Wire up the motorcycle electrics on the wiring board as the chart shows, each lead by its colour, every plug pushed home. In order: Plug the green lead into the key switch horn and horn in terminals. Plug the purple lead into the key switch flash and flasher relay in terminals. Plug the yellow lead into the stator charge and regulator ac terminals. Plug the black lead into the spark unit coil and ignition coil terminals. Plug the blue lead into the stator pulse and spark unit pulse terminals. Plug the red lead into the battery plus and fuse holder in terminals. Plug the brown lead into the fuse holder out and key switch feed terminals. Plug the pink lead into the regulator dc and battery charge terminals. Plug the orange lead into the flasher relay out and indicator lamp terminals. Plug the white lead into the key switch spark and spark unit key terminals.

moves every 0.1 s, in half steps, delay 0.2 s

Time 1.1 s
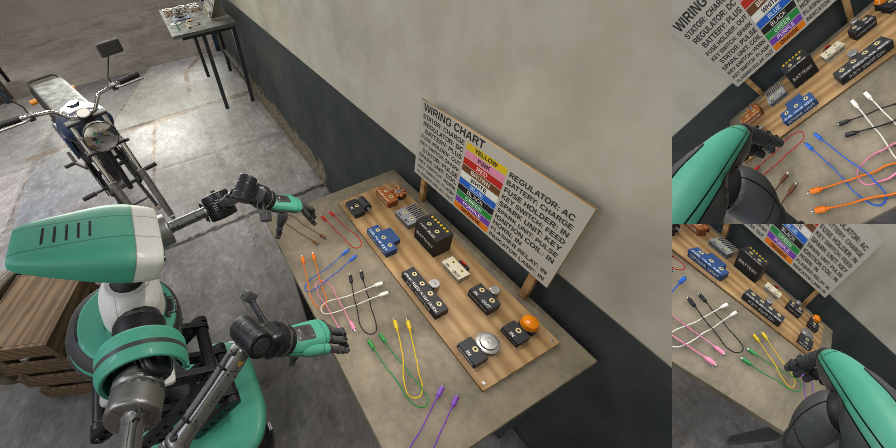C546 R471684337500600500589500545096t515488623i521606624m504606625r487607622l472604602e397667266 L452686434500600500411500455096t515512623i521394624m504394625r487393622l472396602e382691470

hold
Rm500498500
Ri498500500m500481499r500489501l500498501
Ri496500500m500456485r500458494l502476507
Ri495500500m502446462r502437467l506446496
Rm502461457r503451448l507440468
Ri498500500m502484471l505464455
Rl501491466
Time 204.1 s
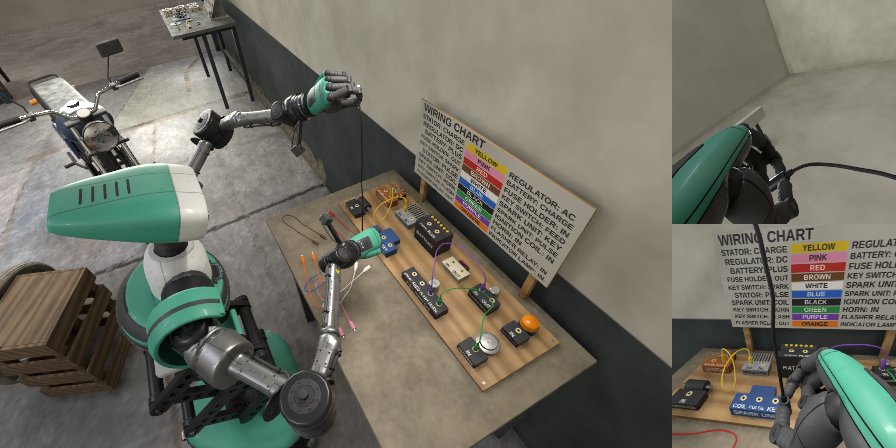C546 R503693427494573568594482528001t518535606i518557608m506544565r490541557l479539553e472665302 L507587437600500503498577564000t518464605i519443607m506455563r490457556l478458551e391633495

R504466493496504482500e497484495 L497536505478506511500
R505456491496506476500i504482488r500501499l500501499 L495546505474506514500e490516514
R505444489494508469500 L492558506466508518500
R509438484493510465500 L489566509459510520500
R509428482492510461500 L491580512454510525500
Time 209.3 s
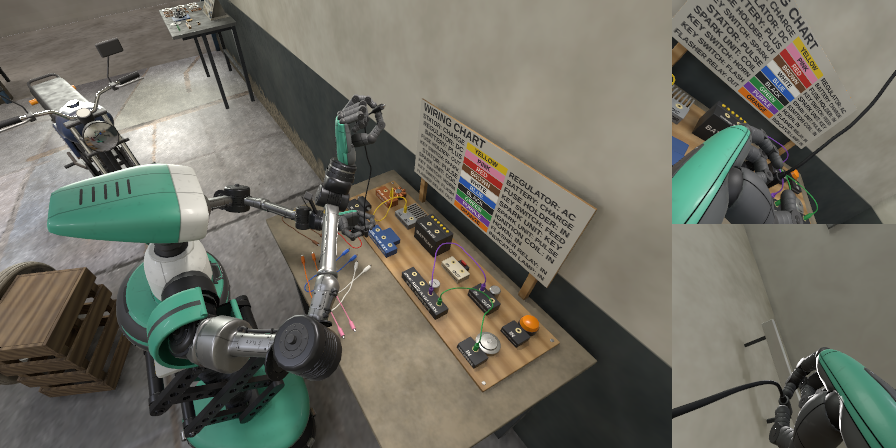C546 R514586422586453520449424540001t518535606i519557608m506545563r490542556l478541551e473642318 L505688426559501420420500441015t517474607i517433608m506457574r490459564l479461558e388705495

L491498512526500519500r500501501l500500501
L493498511531500523500
L493500511536500526500e514398526
L490502514542500530500e516396519
L488500513547500533500
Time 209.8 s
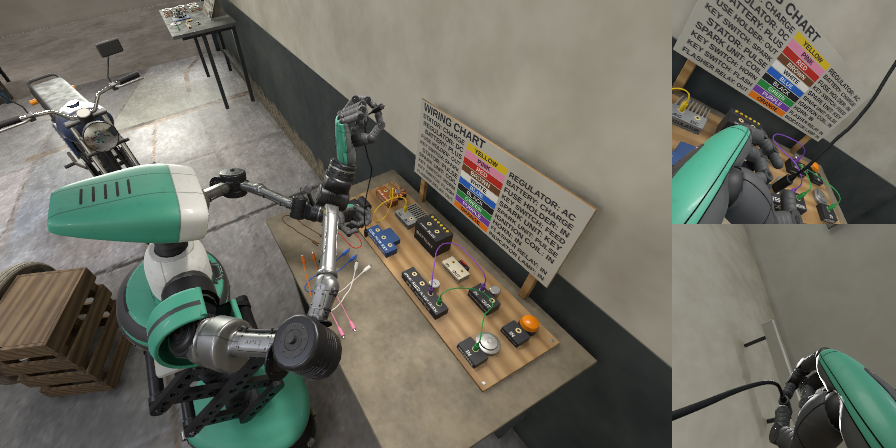C546 R514586422586453520449424540001t518535606i519557608m506545563r490542556l478541551e473642318 L503689430558526423420500440015t517474607i517433608m506457574r490460566l479461560e388685503

L489502511546502535500
L494500509540502529500
L495500505531500523500
L495500505522500516500
L496498501514500510500
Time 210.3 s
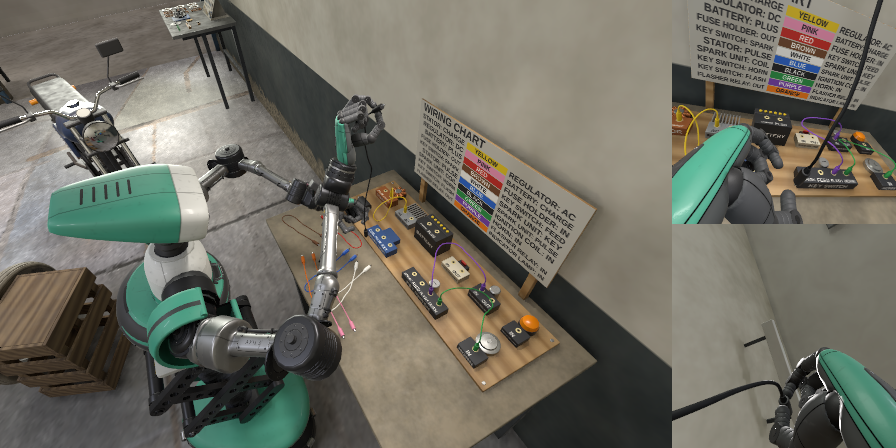C546 R514586422586453520449424540001t518535606i519557608m506545563r490542556l478541551e473642318 L500691434545565439420500440015t517474607i517433608m506457574r490460566l479461560e394667503

L499500502507500506500
hold
L500500500
hold
L501500498
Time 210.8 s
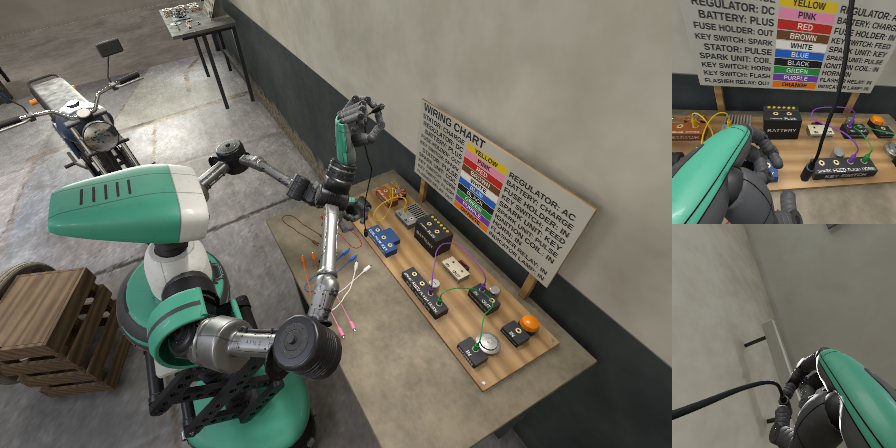C546 R514586422586453520449424540001t518535606i519557608m506545563r490542556l478541551e473642318 L499692435540573445420500440015t517474607i517433608m506457574r490460566l479461560e395665502

L508502492509500498500
L519504482518500496500
Rt502518490i504482487l500501500 L526504474516500496500e538486473
L527504470509500498500
L519502474
L513502481
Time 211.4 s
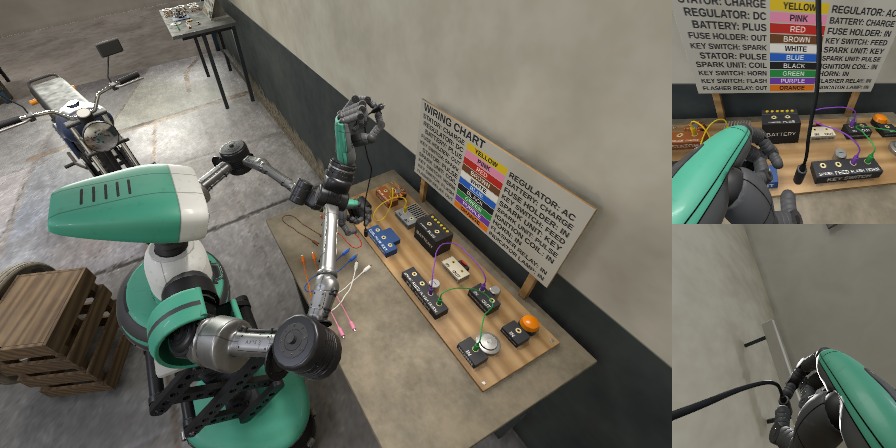C546 R514586422586453520450424540001t518535606i519557608m506545563r490542556l478542551e473642318 L503693431542577452420506441015t517474607i517433608m506457574r490460566l479461560e402663498

hold
hold
hold
hold
hold
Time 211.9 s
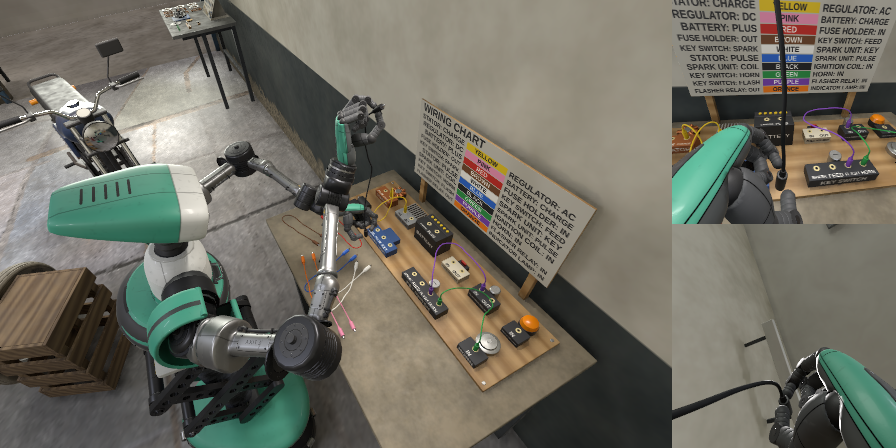C546 R514586422586453520449424540001t518535606i519557608m506545563r490542556l478542551e473642318 L506693428542577452420507441015t517474607i517433608m506457574r490460566l479461560e404663496

L498498501499500498500
hold
L499498502
hold
hold
hold
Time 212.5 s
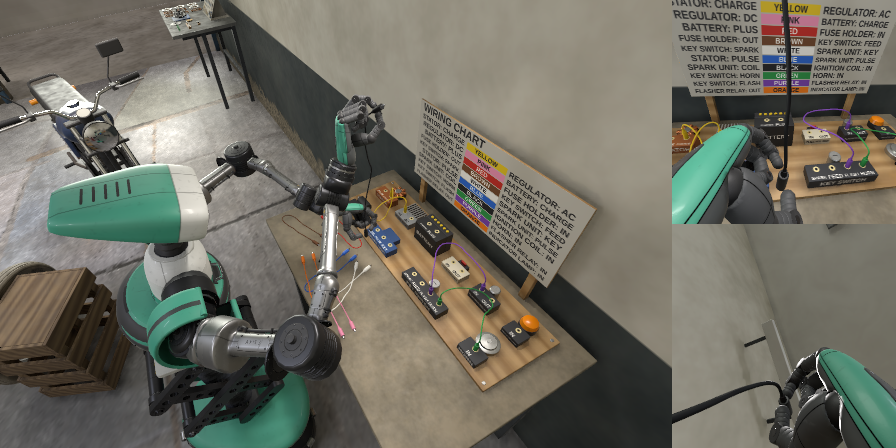C546 R514586422586453520449424540001t518535606i519557608m506545563r490542556l478542551e473642318 L506693428542577452420507441015t517474607i517433608m506457574r490460566l479461560e404664496

hold
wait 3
Lt501495500i501505500
L500498500
Lt500496500i500505500
Li500505500
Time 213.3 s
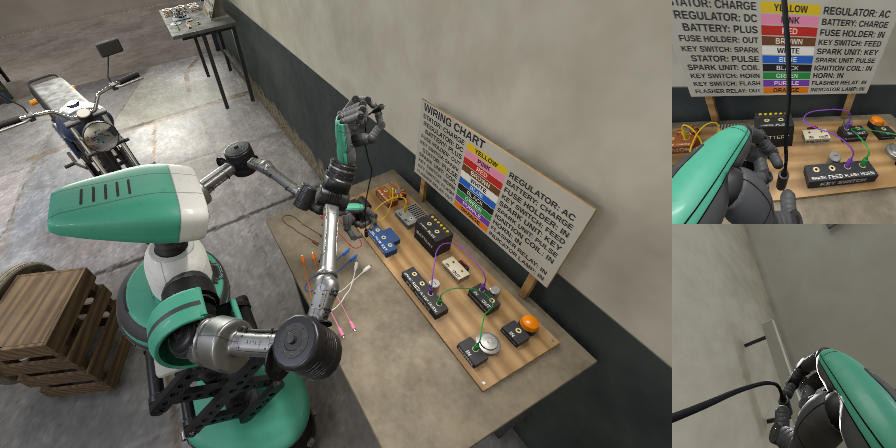C546 R514586422586453520449424540001t518535606i519557608m506545563r490542556l478542551e473642318 L506693428542577452420507441011t518472607i518435608m506457574r490460566l479461560e404664496

L500498500t500498500i501505500
Lt500498500i501505500
Lt500497500i501505500
Li500503500
Lt501494496i501506496m500500499r500500499l500500499
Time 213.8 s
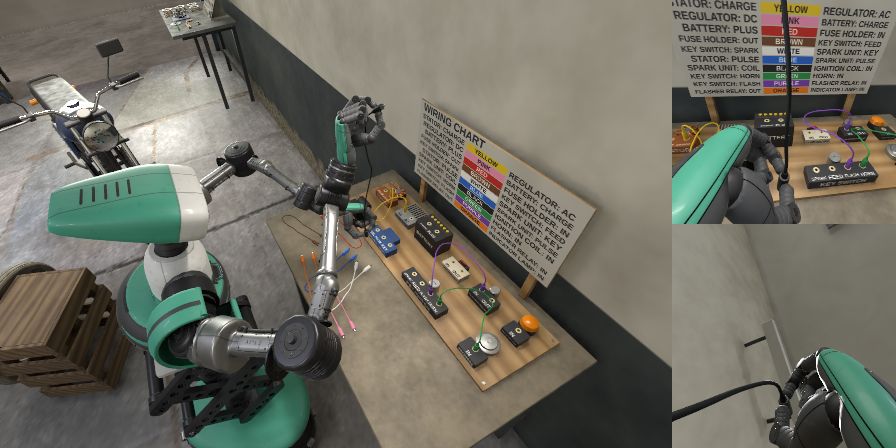C546 R514586422586453520449424540001t518535606i519557608m506545563r490542556l478542551e473642318 L506693428542577452420507441003t518468607i519442608m506457574r490460566l479461560e404663496

Lt501487492i502512491m500500497r500500497l501500497
Lt502482489i503517488
L498500501t502483490m500500497r500500497l501499497
Lt504482491i501518488m500500497r500500497l501500497
Lt504486493i501516490m500500497r500500497l500500498
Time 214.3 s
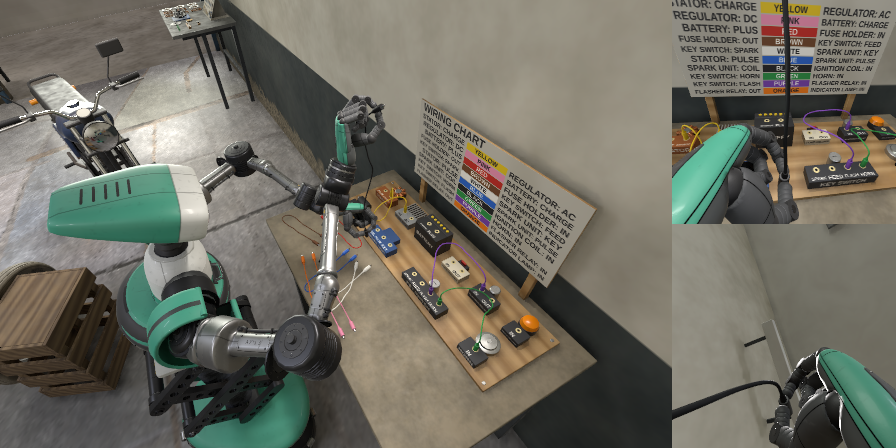C546 R514586422586453520449424540001t518535606i519557608m506545563r490542556l478542551e473642318 L506693428542577452420507441000t516465605i521443608m506457571r490460563l479461557e404663497

Lt503491496i501512493m500500497r500500497l500500498
L501498498t503492496i502510494m500500497r500499497l500500498
Lm500500497l500499498
Lm500500497r500499498l500499498
hold
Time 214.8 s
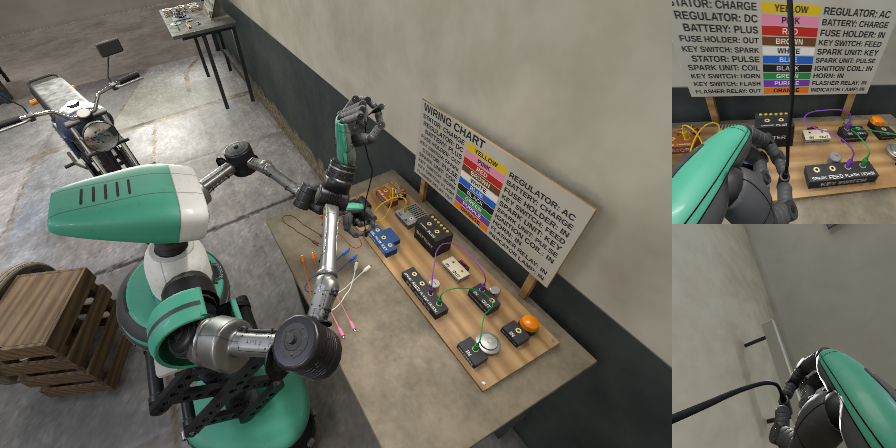C546 R514586422586453520449424540001t518535606i519557608m506545563r490542556l478542551e473642318 L506693428542577452420507441000t517465606i521444609m506457566r491460558l479461553e404663496

L498498499m500499498r499499499l500499499
hold
hold
L500492500m500499499r500498499l500499499
L499484502
L497484512500498500500
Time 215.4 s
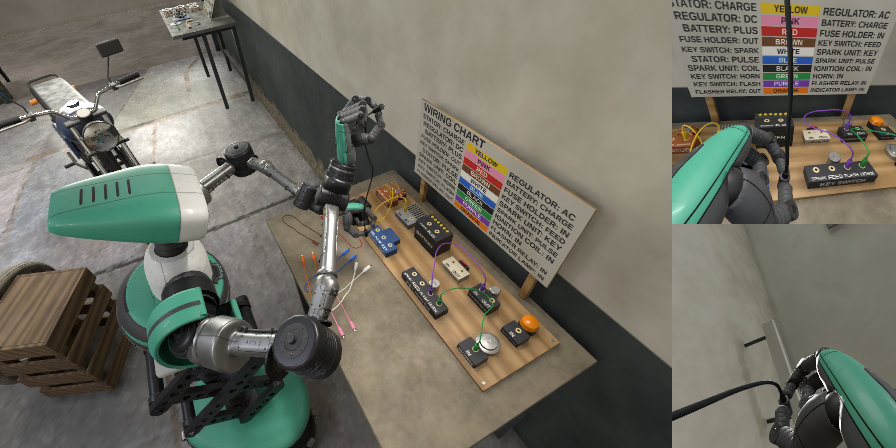C546 R514586422586453520449424540001t518535606i519557608m506545563r490542556l478542551e473642318 L505692428542577452420507441001t517465606i521444609m506455563r490458556l478459551e404663496

R498500499501500502500 L494490523
R499508504504500507500e500496506 L492502537498496499500
R498520508509500513500e503496513 L491512547498494499500t503492497i499510493
R499536512516500519500 L489520557498492499500
R500548515520500526500 L489522565498492499500e463508523
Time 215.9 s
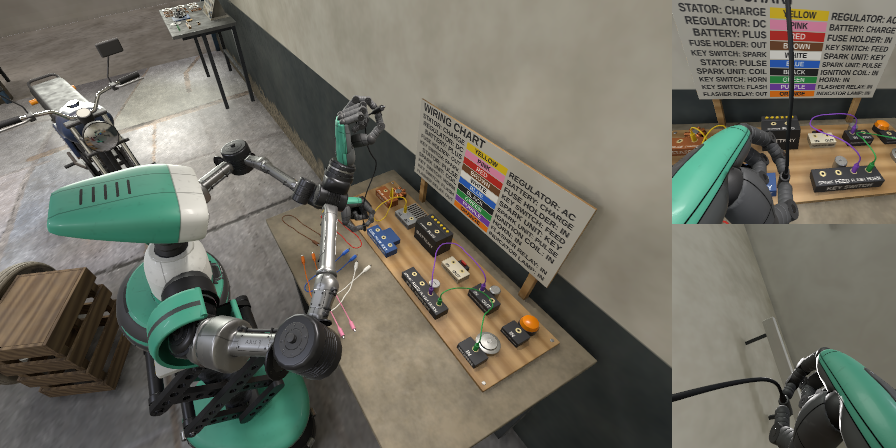C546 R514588423588457519453420538001t518535606i519557608m506545563r490542556l478542551e474641319 L504691435544576452422507438002t518466606i520444609m506455562r490457556l478458551e400664500

R499554518523500531500 L486528573498490499500i502509495e456510525
R497554518525500532500 L485530579498490499500e451512526
R497556518524500533500 L484530583498488499500e450516526
R497556518524500533500 L486528583498488499500e451516522
R497554518524500533500 L486528581498488499500e454514519
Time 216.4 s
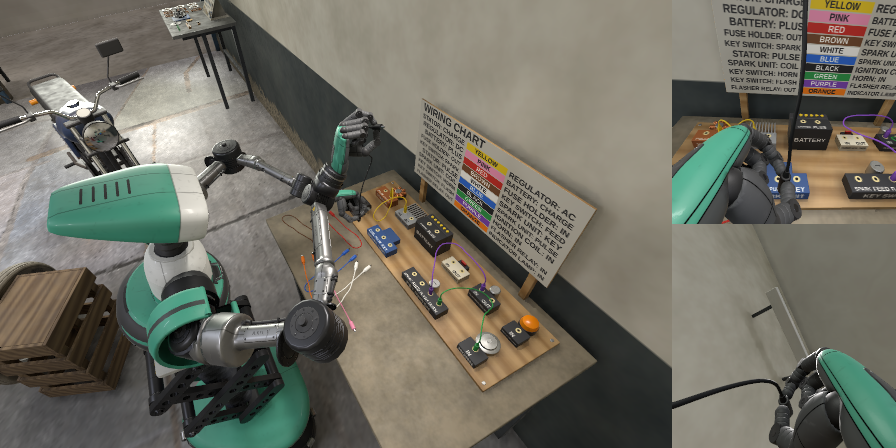C546 R514601426596475513473406522001t518535606i519557608m506545563r490542556l478542551e476644327 L501697452548575455426506433002t520466607i519444608m506455562r490457556l478458551e391666505

R498556516527500532500 L486526581496490499500e452510516
R500560516524500533500 L486530581496490499500
R499554518524500533500 L486528581498488499500
R499558518524500533500 L485532579498488499500
R500556516524500533500e504524538 L484532576498488499500
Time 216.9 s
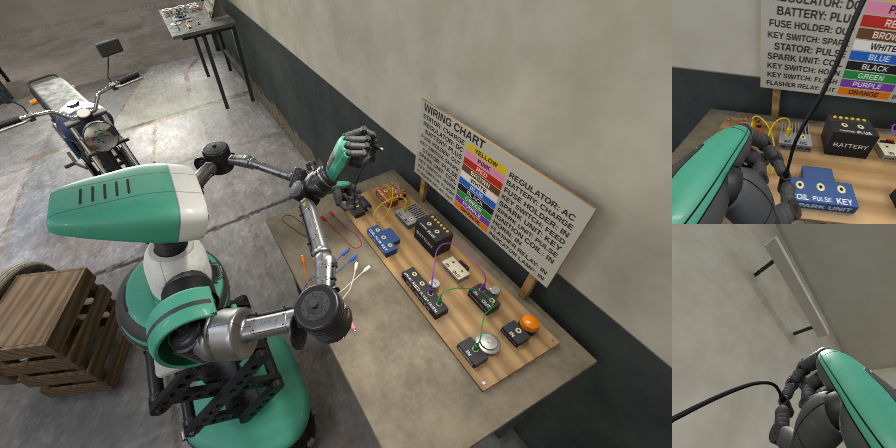C546 R514617430599502512501400502001t518535606i519557608m506545563r490542556l478542551e479649338 L498704473553574458433505426002t520466607i519444608m506455562r490457556l478458551e379669509

R500556515524500533500 L485532579498488499500
R501556513526500534500 L487532579498488499500
R500558515524500533500 L491532578499490498500e476504504
R500556515525500532500 L495536573498492499500
R501556513525500532500 L505540557498494499500
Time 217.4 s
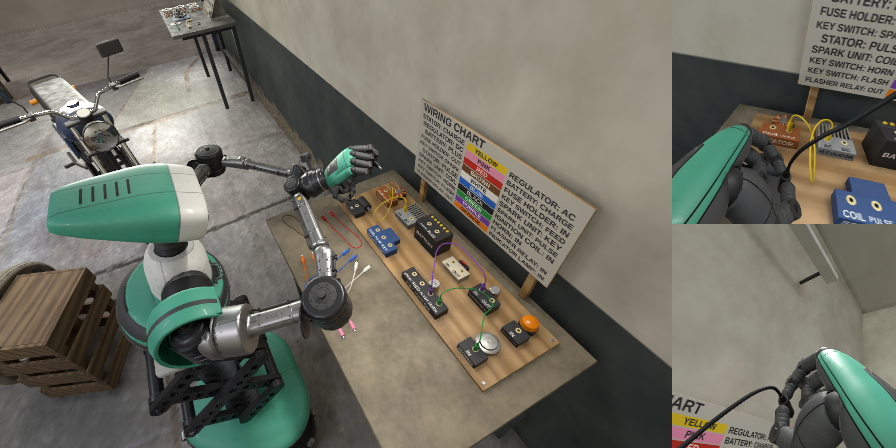C546 R514632435595528516531407480001t518535606i519557608m506545563r490542556l478542551e480656349 L494713493557573462441504419002t520466607i519444608m506455562r490457556l478458551e370673511

R501556513524498533500e498532524 L514544539498494499500t500489494i502511493
R503556513524498533500e499530520 L520540524t500488494
R503556511524500533500e497532520 L521532514t500486493i503513492
R502564515524500533500e496542522 L516526509t500485492i503514491
R501566521526500534500e493544519 L513514506t500487493i503512492
